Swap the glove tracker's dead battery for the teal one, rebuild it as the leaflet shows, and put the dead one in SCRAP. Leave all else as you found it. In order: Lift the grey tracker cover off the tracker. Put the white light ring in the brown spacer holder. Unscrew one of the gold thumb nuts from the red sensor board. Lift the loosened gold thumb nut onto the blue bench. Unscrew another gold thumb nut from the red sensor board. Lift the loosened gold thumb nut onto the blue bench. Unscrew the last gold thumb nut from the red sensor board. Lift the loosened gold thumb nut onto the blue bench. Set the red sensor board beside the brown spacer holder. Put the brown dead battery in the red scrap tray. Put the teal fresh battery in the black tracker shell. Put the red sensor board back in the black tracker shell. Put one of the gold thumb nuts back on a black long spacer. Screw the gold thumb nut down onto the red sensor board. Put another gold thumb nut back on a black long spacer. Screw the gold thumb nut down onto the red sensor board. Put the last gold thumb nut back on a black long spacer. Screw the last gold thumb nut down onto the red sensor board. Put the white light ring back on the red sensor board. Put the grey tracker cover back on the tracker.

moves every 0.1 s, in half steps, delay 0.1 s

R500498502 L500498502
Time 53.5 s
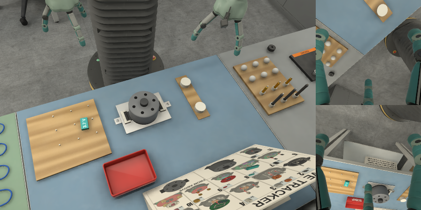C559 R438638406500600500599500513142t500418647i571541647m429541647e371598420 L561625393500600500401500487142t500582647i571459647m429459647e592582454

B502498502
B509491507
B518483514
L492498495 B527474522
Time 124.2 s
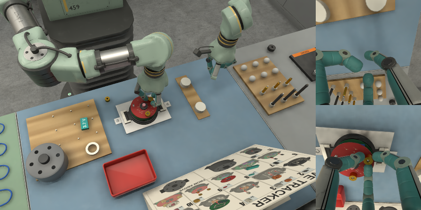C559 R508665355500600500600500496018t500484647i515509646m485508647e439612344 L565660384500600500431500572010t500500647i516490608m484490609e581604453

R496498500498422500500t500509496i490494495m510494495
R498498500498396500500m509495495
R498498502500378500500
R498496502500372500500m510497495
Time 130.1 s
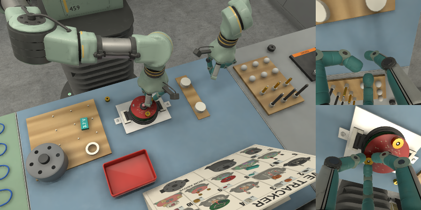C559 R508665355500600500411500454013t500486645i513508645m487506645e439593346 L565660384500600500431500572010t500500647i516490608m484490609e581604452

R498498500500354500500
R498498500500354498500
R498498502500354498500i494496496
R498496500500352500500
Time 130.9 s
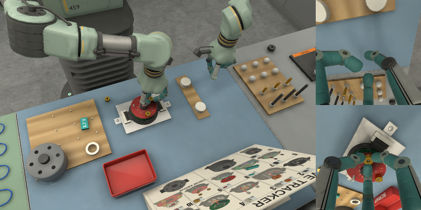C559 R508665355500600500562500421013t500485645i513507645m487506645e440589348 L565660384500600500431500572010t500500647i516490608m484490609e581604452

hold
hold
hold
hold
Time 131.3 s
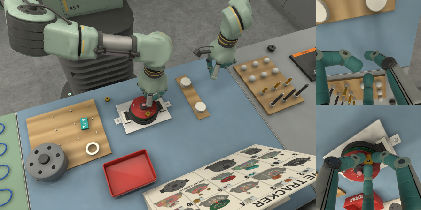C559 R508665355500600500577500437013t500485645i513507645m487506645e440589348 L565660384500600500431500572010t500500647i516490608m484490609e581604453

hold
hold
R498496502
R498494502
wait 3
R498492502t500502499i496498498m504499498
R498486502500506498500t500499500i499500500m501500500
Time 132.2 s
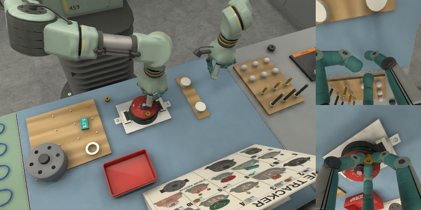C559 R508665355500600500577500436013t500485645i513507645m487507645e440589348 L565660384500600500431500572010t500500647i516490608m484490609e581604453

R498480500500526498500i501501500m499501500
R498478500500552500500t500499500
R496482500500588500500t500499500m498501500
R498488502500618500500t500497501i502501501m497502501e502510498
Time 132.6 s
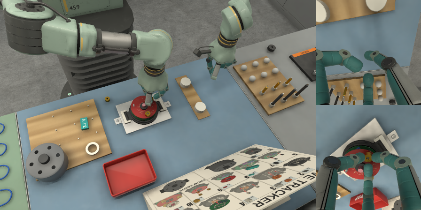C559 R509662355500600500564500423015t500484645i514508645m487507645e440587348 L565660384500600500431500572010t500500647i516490608m484490609e581604453

R496494502500636500500i502501501
R496498502500642500500t500497501i503501501m498502501
R496498502500644500500t500498501i502501501m498501501
R498496502500644500500
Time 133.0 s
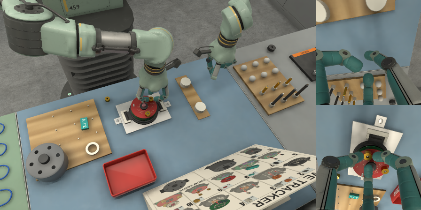C559 R508661355500600500489500401021t500481646i516509646m484509646e439589347 L565660384500600500431500572010t500500647i516490608m484490609e581604453

R498496502500646500500
R498498502500646500500
R498498502500646500500
R498498502498644500500
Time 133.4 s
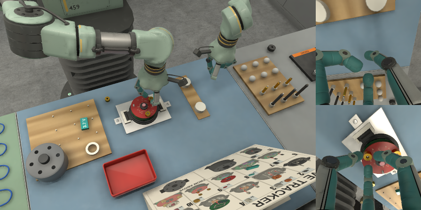C559 R508661355500600500416500445023t500480647i517509646m483509646e439590347 L565660384500600500431500572010t500500647i516490608m484490609e581604453

R496496500498644500500e500520496
R496498502500644500500
R496498502500646498500
R498498502500646500500
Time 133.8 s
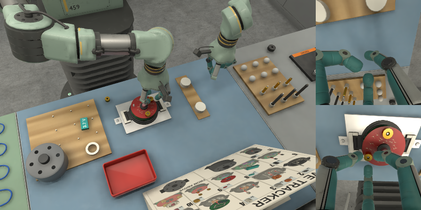C559 R508661355500600500404500529023t500480647i517509646m483509646e439594346 L565660384500600500431500572010t500500647i516490608m484490609e581604453

R498496502500646500500
R498498502500644500500
R498498502500644500500
R496498502500644500500
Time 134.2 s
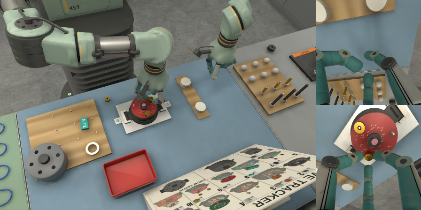C559 R509661355500600500451500587023t500480647i517509646m483509646e439595346 L565660384500600500431500572010t500500647i516490608m484490609e581604453

R496498500500646500500
R496500502500646500500e500532496
R498506502500646500500
R498512502500644500500
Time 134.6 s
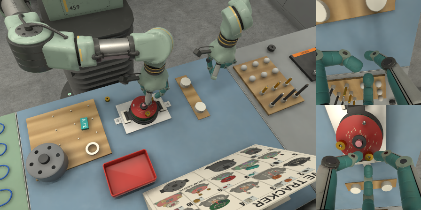C559 R508661355500600500536500593023t500480647i517509646m483509646e438599345 L565660384500600500431500572010t500500647i516490608m484490609e581604453

R498516502500644500500
R498514502500636500500
R498508502500596500500
R498504502500550500500
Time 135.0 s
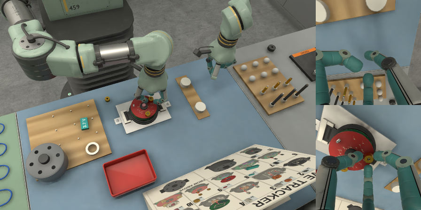C559 R508664355500600500597500525023t500480647i517509646m483509646e439607344 L565660384500600500431500572010t500500647i516490608m484490609e581604453

hold
hold
hold
R496496500498496500500t500504500i497499500m503499500
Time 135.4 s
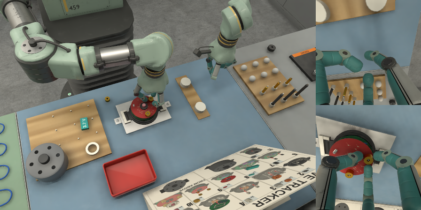C559 R509665355500600500599500512023t500480647i517509646m483509646e439607344 L565660384500600500431500572010t500500647i516490608m484490609e581604453

R498496500498490500500t500505500i496498500m504498500
R498496500500474500500t500505500
R498498502500454500500t500502499i497498499m503498499
R498498502500418500500t500505497i493496496m506497496
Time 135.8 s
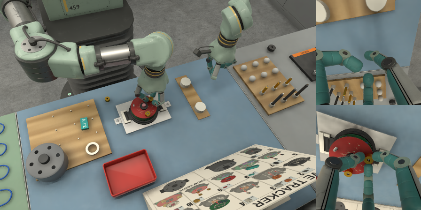C559 R509665355500600500598500521016t500484647i515509647m486508646e439607344 L565660384500600500431500572010t500500647i516490608m484490609e581604453

R498498500500386500500t500503498i496497497m503498498
R498496500500364500500
R498496500500356500500t500503499i496495498m503499499
R498496500500354500500t500504498i495494497m504498498
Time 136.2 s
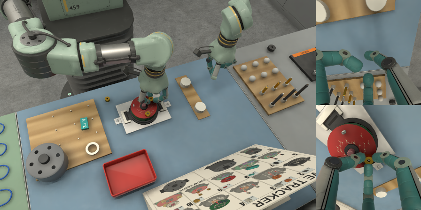C559 R509665355500600500563500578014t500485646i514509646m488507645e439603345 L565660384500600500431500572010t500500647i516490608m484490609e581604453

R496496502500354500500t500505498i493493496m505497497
R498496500500354500500m506496497
R498496500500354500500t500506497i491492495m507496496e504488504
R498498500500354500500i492492495
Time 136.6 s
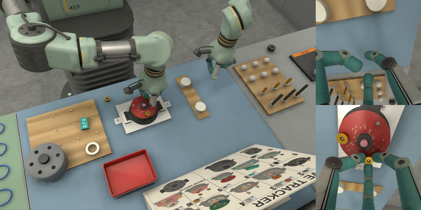C559 R509665355500600500469500595013t500486645i513509646m488507645e439598345 L565660384500600500431500572010t500500647i516490608m484490609e581604452

R498498500500354500500
R498498500500352500500i492491495
R498498500500352500500t500505498m508496496
R498496500500354498500
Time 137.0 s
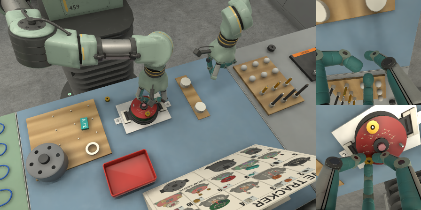C559 R509665355500600500407500536013t500486645i513509646m488507645e439595346 L565660384500600500431500572010t500500647i516490608m484490609e581604452

R498498500500354498500
R498498500500354498500
R498498500500354500500
R498498500498354500500i494491495m508497496
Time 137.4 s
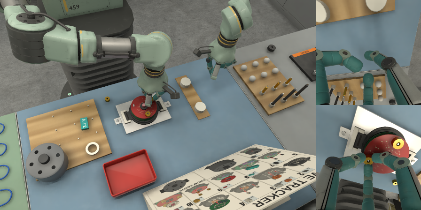C559 R508665355500600500408500461013t500486646i512508645m488506645e439593347 L565660384500600500431500572010t500500647i516490608m484490609e581604452

R498498500498354500500
R498498500500352500500
R500496500500352500500
R500496500500354500500
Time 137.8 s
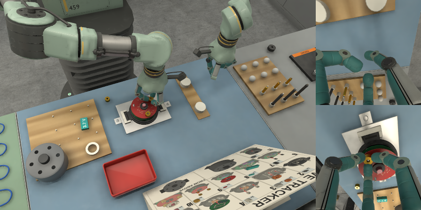C559 R508665355500600500482500402013t500485646i513507645m488506645e440590348 L565660384500600500431500572010t500500647i516490608m484490609e581604452

R498496502500354500500
R498498502500354500500
R498498502500360500500
R498496502500402500500
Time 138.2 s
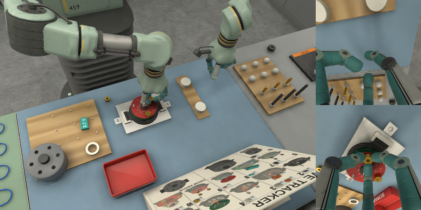C559 R508665355500600500555500417013t500485646i513507645m488506645e440589348 L565660384500600500431500572010t500500647i516490608m484490609e581604452

R498496502500450500500
hold
Rt500505498i496495498m503500499
hold
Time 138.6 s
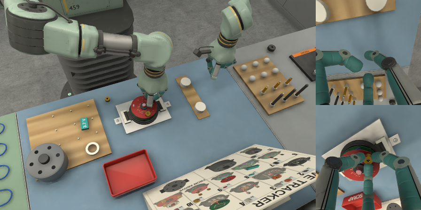C559 R508665355500600500579500439014t500485646i514507646m488507645e440588348 L565660384500600500431500572010t500500647i516490608m484490609e581604453

R498496502t500504498i497496498
R498492502t500501499i499498499m501499499
R498488502500506500500t500499500i500500499m500500499
R498482502500526500500t500498500i501501500m498501500
R498478502500552500500i501501500e500502500
R498482502500588498500t500498500
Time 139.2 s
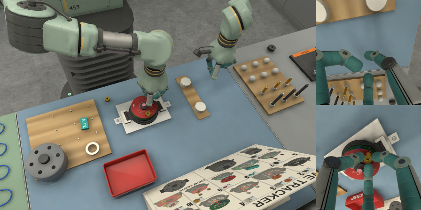C559 R509662355500600500570500429016t500483646i514508646m487507645e440587349 L565660384500600500431500572010t500500647i516490608m484490609e581604453

R498488500500618498500i502501500m497501501
R496494500500638500500t500498500m497502501
R496496502500644500500i502501501
R498498502500646500500i501501501m498502501
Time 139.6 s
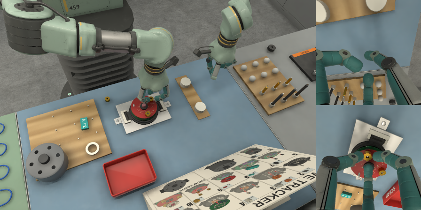C559 R509661355500600500502500400021t500481646i516509646m484509645e440588348 L565660384500600500431500572010t500500647i516490608m484490609e581604453

R498498502500646500500i501501501
R498496502500646500500
R496496502500646500500
R496496502500646500500
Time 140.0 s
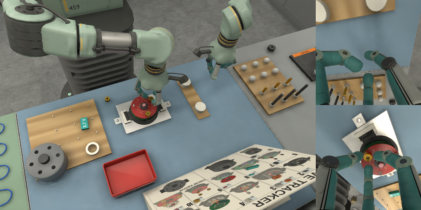C559 R509661355500600500424500435023t500480646i517510647m483510646e439589348 L565660384500600500431500572010t500500647i516490608m484490609e581604453

R496498502500646500500
R498498502500646500500e502520496
R498498502498646500500
R498498500498646500500
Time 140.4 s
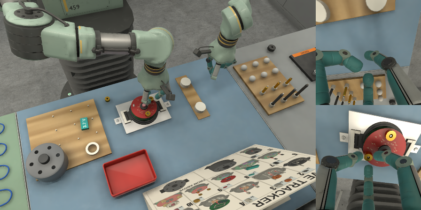C559 R509661355500600500402500517023t500480646i517510647m483510646e439591347 L565660384500600500431500572010t500500647i516490608m484490609e581604453

R498498502498646500500
R498498502500646498500
R496498502500646498500
R496496502500646498500
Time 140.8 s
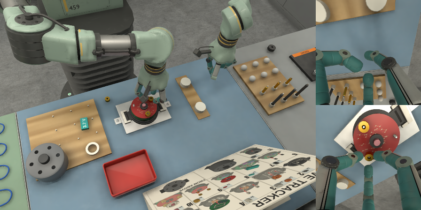C559 R509661355500600500451500587023t500480646i517510647m483510646e439594346 L565660384500600500431500572010t500500647i516490608m484490609e581604453

R496498502500646500500
R498498502500646500500e504526498
R498500502500646500500
R498506502500646500500
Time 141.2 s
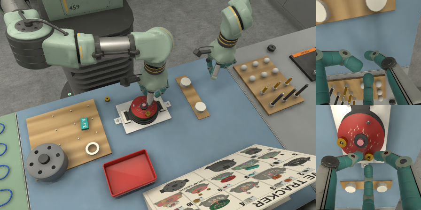C559 R509661355500600499536500593023t500480646i517510647m483510646e439597345 L565660384500600500431500572010t500500647i516490608m484490609e581604453

R498512500500646500500
R498516500500646498500
R498514502500638498500
R496508502500596500500
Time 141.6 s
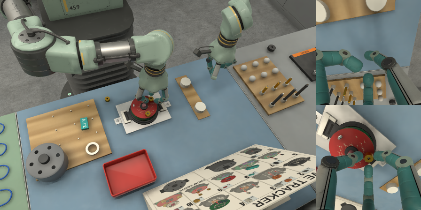C559 R509664355500600500595500533023t500480646i517510647m483510646e439603344 L565660384500600500431500572010t500500647i516490608m484490609e581604453

R496502502500550500500
hold
R498498502
hold
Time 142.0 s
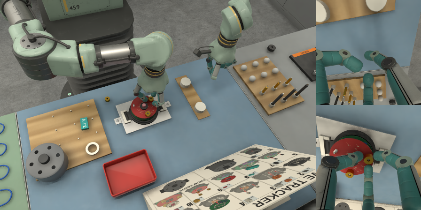C559 R509665355500600500599500511023t500480646i517510647m483510646e439605344 L565660384500600500431500572010t500500647i516490608m484490609e581604453

Rt500503501i496498500m502498501
R498498502500496500500t500504501m503498501
R498498502500490500500t500504500i496498500m504498500
R498498502500474500500t500502499i496498498m504498498
R498498500500452500500t500505497i493496496m507496496
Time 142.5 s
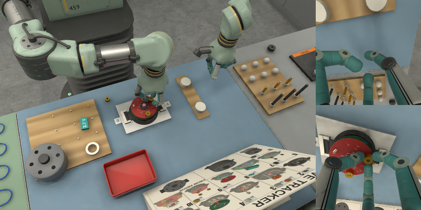C559 R509665355500600500599500515017t500484647i514508647m486508647e439604344 L565660384500600500431500572010t500500647i516490608m484490609e581604453

R498496500500416500500t500504498i494496497m504497497
R498496500500384500500i496497498m503499499
R498496500500364500500i496496497m504499498
R498496500500356500500t500505498i494495497m505498498
